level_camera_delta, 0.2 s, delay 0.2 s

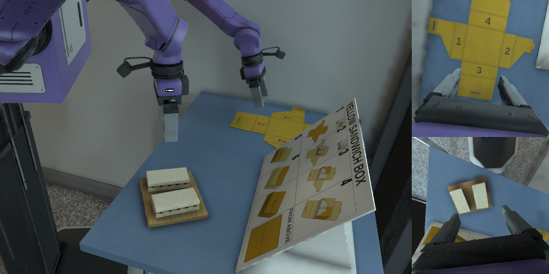R -67 403 693, 1 100 0, -23 0 97, 94. L 212 494 1052, 32 94 -10, -30 0 -95, 84. Base. Camera 592, 3 53 85, 100 -5 0

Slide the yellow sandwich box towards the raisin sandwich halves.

R500500500 L514580496500500499500 B500500500
